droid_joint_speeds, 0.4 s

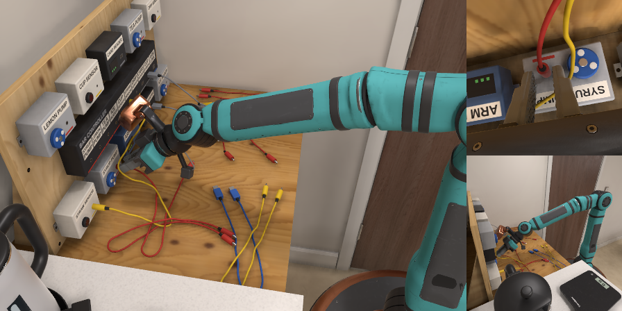R joints 35 -2 117 43 17 -50, 668 -379 61, 75 -29 -60, 37 93 0, 20. Camera 555 428 738, -13 -75 -65, -98 18 -1

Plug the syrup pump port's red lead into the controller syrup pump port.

[0.01, -0.05, 0.00, -0.08, 0.05, 0.08, 0.82]
